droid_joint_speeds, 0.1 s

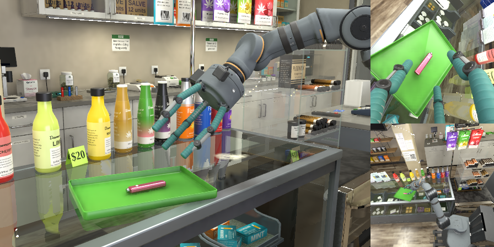R joints -10 57 31 81 41 53 -5, 718 -262 243, 77 3 -64, 64 2 77, 79. Torso joints 719. Base. Camera 1094 449 442, -49 -85 -19, -87 50 1

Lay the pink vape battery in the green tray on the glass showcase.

[0.06, 0.04, -0.21, 0.05, -0.15, 0.20, 0.03, 0.36, 0.000, 0.000, 0.000, 0.00]
